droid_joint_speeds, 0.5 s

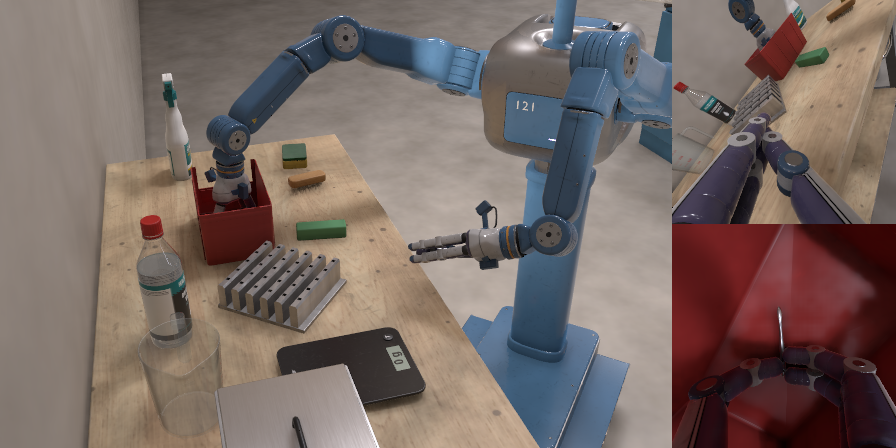R joints 124 37 60 156 56 -10, 597 -542 9, 3 -5 -100, -99 16 -4, 0, tips 0 -9 130, 12 7 131, -12 7 130. L joints 126 -14 93 101 -68 -101, 595 -74 90, 16 -92 -35, -74 13 -66, 0, tips 0 -22 143, 12 -23 158, -12 -21 157. Torso joints 712. Camera 1623 364 813, -73 -45 -51, -51 86 -3

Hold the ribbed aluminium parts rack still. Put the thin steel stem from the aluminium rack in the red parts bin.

[-0.02, 0.00, -0.01, 0.01, -0.01, -0.01, 1.00, 0.000, 0.000, 0.000, 0.000, 0.000, 0.000, 0.000, 0.000, 0.000, 0.00, 0.00, 0.00, 0.00, 0.00, 0.00, 1.00, 0.000, 0.000, 0.000, 0.000, 0.000, 0.000, 0.000, 0.000, 0.000, 0.000]
